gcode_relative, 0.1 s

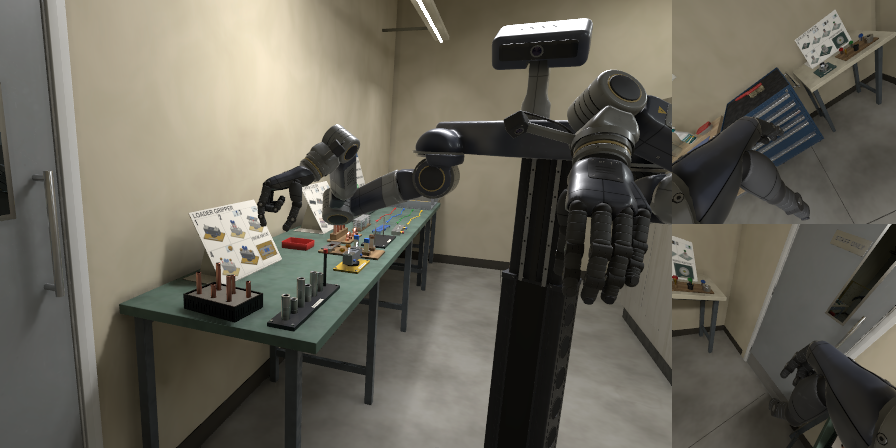R 498 -328 374, 30 9 -95, 83 -51 21, 20, tips 15 22 124, 15 70 125, 6 44 74, -10 40 66, -22 39 60. L 516 268 416, 13 -5 -99, -89 -45 -9, 96, tips 15 12 123, 21 -106 124, 4 -106 125, -13 -107 122, -28 -104 102. Base. Camera 1027 431 561, -67 -72 -20, -73 68 3

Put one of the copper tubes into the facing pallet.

T1 G91 G1 X-4.8 Y-16.7 Z-6.8 A0.6 B-1.6 C-3.5 S10.1
T1 M100 (thumb) 1.1 8.1 -1.0
T1 M100 (index) 1.1 -8.3 -1.0
T1 M100 (middle) 0.2 0.4 -2.9
T1 M100 (ring) 0.1 0.9 -2.0
T1 M100 (little) 0.8 1.0 -1.8
